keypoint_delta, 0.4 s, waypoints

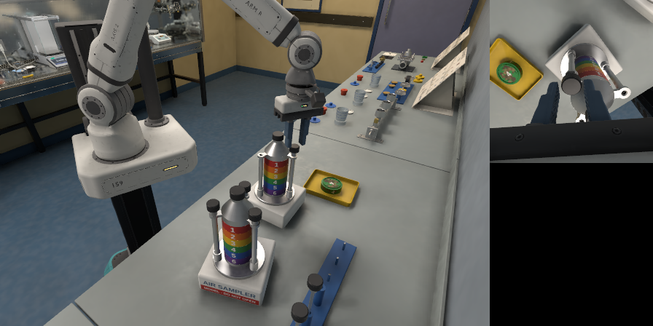R 130 359 634, 0 100 0, -94 0 -33, 30. Base. Camera 613, 0 56 83, 100 0 0

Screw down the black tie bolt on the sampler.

R500500500465500532536500468 B500500500
